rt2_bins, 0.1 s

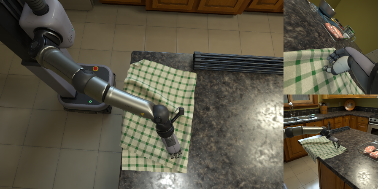R 650 -515 938, 18 -7 -98, 39 -91 14, 18, tips 11 24 104, 18 55 105, 3 55 105, -10 55 102. Camera 519 -581 1767, -2 32 -95, 100 7 0

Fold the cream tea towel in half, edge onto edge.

0 128 128 128 128 128 128 197 128 128 128 128 128 128 128 128 128 128 128 128
